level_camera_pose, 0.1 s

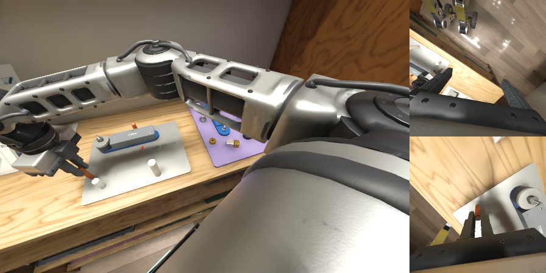R -350 365 186, 0 100 0, 1 0 100, 13. L -404 81 -92, 0 100 0, -74 0 -67, 110. Base. Head -42 50. Camera 435, 0 77 64, 100 0 0
R413591297500600500501500600013 L399520227500600500426500433110 B500500500 E500500

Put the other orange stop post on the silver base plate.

R413592297500600500502500600000
